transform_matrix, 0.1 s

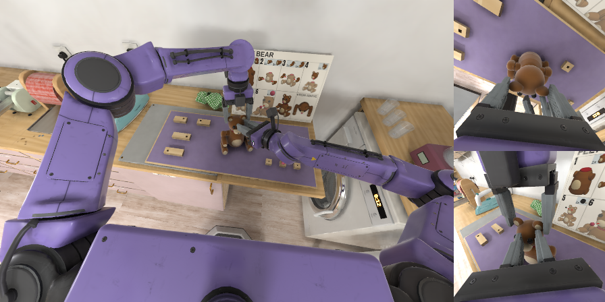R 518 -17 164, 68 63 -37, 68 -73 0, 26. L 549 11 174, -13 -4 -99, 26 -97 0, 76. Base. Head 6 58. Camera 119 7 615, 53 5 -85, 10 -99 0
right matrix: 0.273 0.684 0.676 0.518 0.256 -0.729 0.635 -0.017 0.927 0.000 -0.374 0.164; gripper: 0.026
left matrix: 0.957 0.259 -0.131 0.549 0.256 -0.966 -0.040 0.011 -0.137 0.004 -0.991 0.174; gripper: 0.076
base: 0.000 0.000 0.000
head: 0.101 1.014

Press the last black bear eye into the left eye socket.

right matrix: 0.274 0.684 0.676 0.518 0.257 -0.729 0.634 -0.017 0.927 0.000 -0.375 0.164; gripper: 0.030
left matrix: 0.957 0.259 -0.129 0.549 0.256 -0.966 -0.040 0.011 -0.135 0.006 -0.991 0.174; gripper: 0.066
head: 0.100 1.013
